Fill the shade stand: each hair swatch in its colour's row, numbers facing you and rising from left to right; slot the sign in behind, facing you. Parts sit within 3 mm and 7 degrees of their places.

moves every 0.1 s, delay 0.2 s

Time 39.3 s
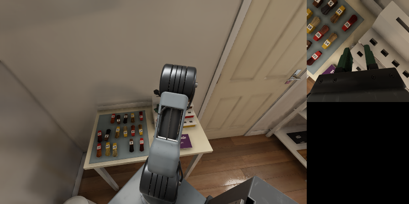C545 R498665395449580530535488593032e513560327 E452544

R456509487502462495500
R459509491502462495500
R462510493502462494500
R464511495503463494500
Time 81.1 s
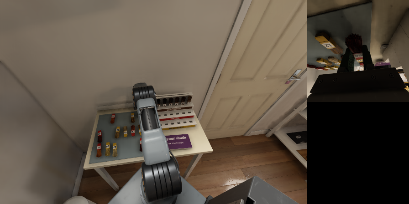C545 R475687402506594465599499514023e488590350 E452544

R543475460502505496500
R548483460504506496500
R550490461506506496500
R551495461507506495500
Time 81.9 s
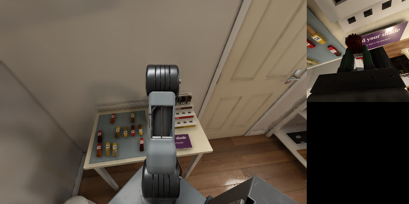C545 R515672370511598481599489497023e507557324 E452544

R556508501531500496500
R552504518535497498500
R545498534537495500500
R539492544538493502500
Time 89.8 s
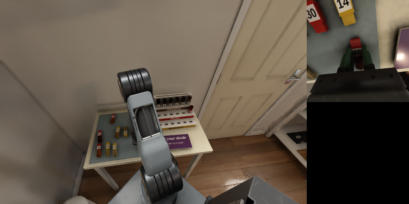C545 R477699351498598520600500508023e482566331 E452544

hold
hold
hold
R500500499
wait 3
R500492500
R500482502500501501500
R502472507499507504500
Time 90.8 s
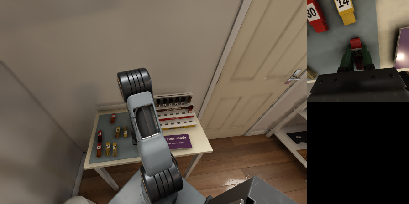C545 R477698350498598520600500508023e483565330 E452544

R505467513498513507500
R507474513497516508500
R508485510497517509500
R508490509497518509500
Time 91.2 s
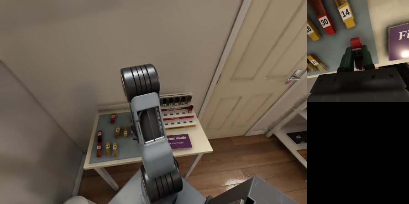C545 R479686354494598519600508495023e491556320 E452544

R509490509497519510500
R512489510494525513500
R514489513493532517500
R514490516493534519500
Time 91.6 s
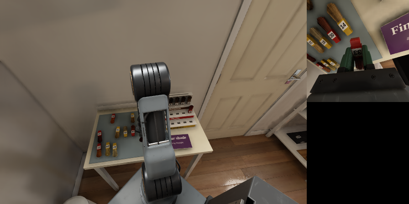C545 R483681358484597516591521465023e498554318 E452544

R514490518493533520500
R514491519493533521500
R515491521495533522500
R518491524497533523500
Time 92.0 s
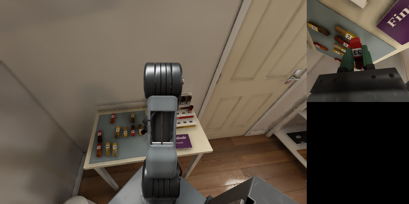C545 R489676365464591518553536423023e506554320 E452544

R521491526498532523500
R525490528499532524500
R529490529500532525500
R535490529502532524500
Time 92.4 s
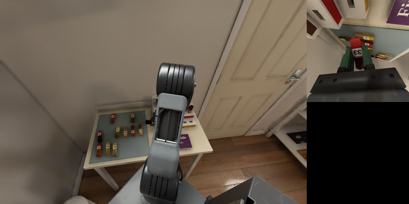C545 R498672376447576537494540409023e516558324 E452544

R540491529504532524500
R546492528506531524500
R553494526508531523500
R559496522509532522500
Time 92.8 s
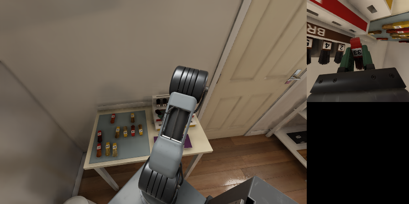C545 R514667389447553566439529427023e528564327 E452544

R561500518510531521500
R556505514510527518500
R547509511509522513500
R531511509506514508500
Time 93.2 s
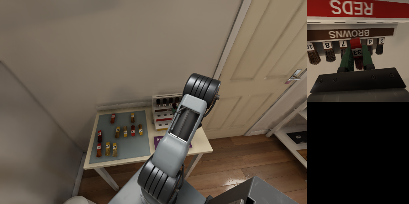C545 R540666399470527592406509467023e540575331 E452544

R516512507503508504500
R505508505
hold
R499500500500500500500
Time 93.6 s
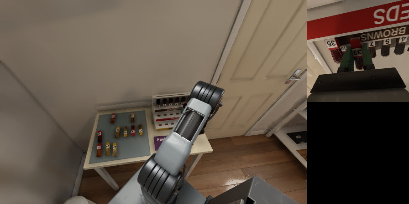C545 R552671402486517598401500486023e544582334 E452544

hold
hold
R500502499
R500503499
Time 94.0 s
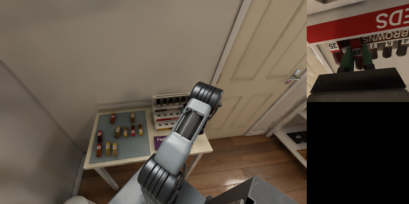C545 R552671403486517598401500486023e544582334 E452544

R500503499
R500503500
R500504500
R500505500
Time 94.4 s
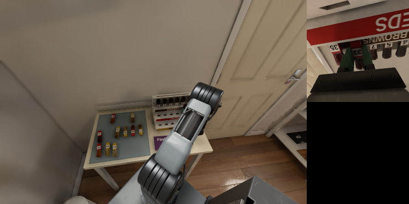C545 R552672402486517598401500486023e545583334 E452544

R500505500
R500505500
R500506500
R500506500
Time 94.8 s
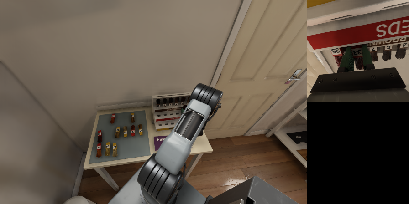C545 R552675403486517598401500486023e545585335 E452544

R500504500
R500503500500500500515
R499502500500500500509
hold
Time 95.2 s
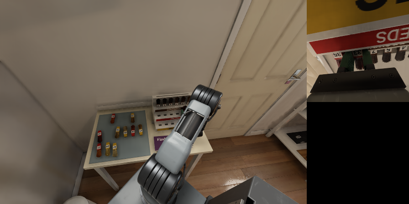C545 R552677403486517598401500486023e546587336 E452544

hold
hold
hold
hold
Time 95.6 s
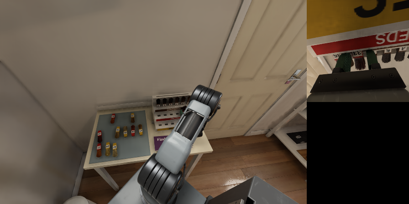C545 R552677403486517598401500486032e546587336 E452544

hold
R502498490
R501495480500499500500
R489485478498496496500
R474476482496491490504
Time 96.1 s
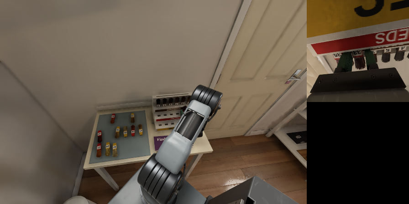C545 R553676399486517598401500486032e547586334 E452544

R455478491494485484500
R443485499493481480500
R437492503493478478500
R435497502494477476500
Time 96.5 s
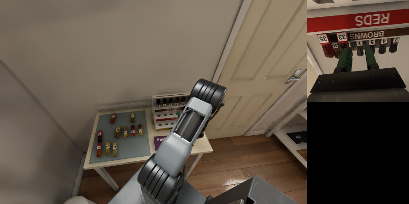C545 R538668393474527593406516469036e537571330 E452544

R436501499495475475500
R437504497496474474500
R438506495498473474500
R440507494499472474500
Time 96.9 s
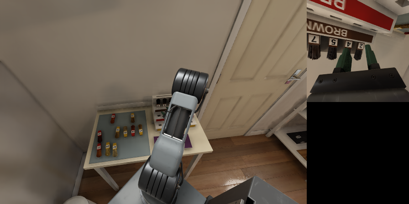C545 R510667393458548577435543438036e520563329 E452544

R442507493500471474500
R444507491502471474500
R446509490503471475500
R448509489504471476500
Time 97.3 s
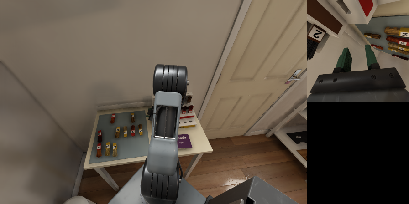C545 R483671390453567557489560421036e504560328 E452544

R449509488505470476500
R448509487505470476500
R448509487506471477500
R448509486507470478500
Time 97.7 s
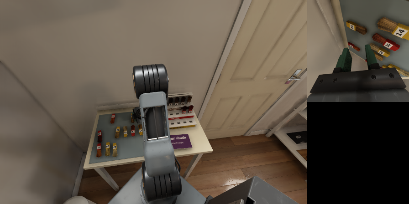C545 R460675385459581542546558433036e489560326 E452544

R448510484508470478500
R447510483509470479500
R448511481508472480500
R451512481508474482500
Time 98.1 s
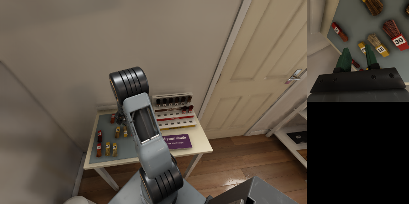C545 R436679379471589536587540471036e473563323 E452544

R454513482508476484500
R457514482508478485500
R464515484507482488500
R472516488506486491500
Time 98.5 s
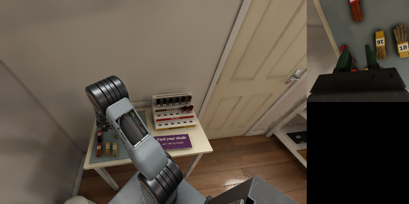C545 R415685370482591538598514512036e458571319 E452544

R482514493504491494500
R491512497502495497500
R496507499
hold
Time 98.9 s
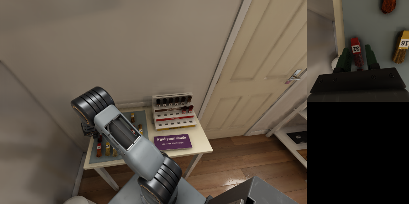C545 R404691365486589543595500531036e450578317 E452544

hold
R501500500
R501501500
R500506500
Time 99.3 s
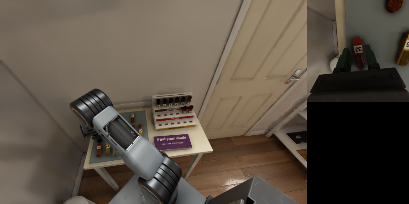C545 R403692365486589543595500532036e450578317 E452544

R500511499
R499511499499501500500
R499507500499501501478
R500504500500500501500
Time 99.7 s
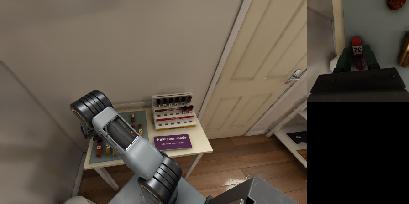C545 R403696365486590542595500531036e448581318 E452544

hold
R500501500
hold
hold
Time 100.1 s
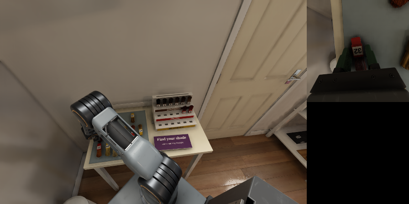C545 R403697365485589542595501531028e448581318 E452544

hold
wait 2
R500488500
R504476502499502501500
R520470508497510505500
